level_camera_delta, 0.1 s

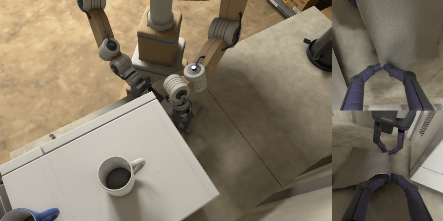R 24 934 453, 66 40 -63, -63 -16 -76, 0, tips 0 -6 147, 0 10 148. L 128 933 385, 24 96 -17, 69 -5 72, 0, tips 0 -3 143, 0 -18 145. Camera 1837, 5 90 44, 100 -5 0

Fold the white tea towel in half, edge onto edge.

R494502493501500500500t500527483i500460474 L498500495500500500500t500482489i500530486
